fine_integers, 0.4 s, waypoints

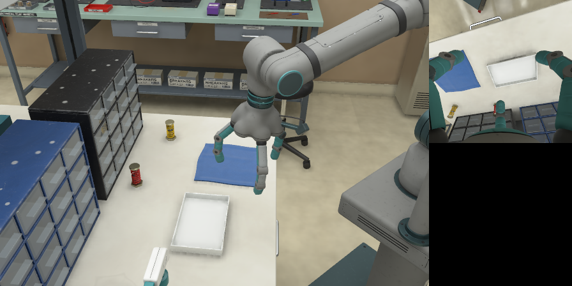R 265 453 193, 6 4 -100, -1 100 4, 142, tips 0 -83 179, 69 40 179, -69 40 179. Camera -307 1006 818, 65 -50 -57, -61 -79 -1
26532,45311,19346,-80,30843,614,14223,0,-8251,17872,6943,4005,17893,-6936,4004,17895

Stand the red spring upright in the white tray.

36439,44380,18233,0,30329,818,11307,0,-7116,17866,5322,3043,17886,-5363,3051,17888
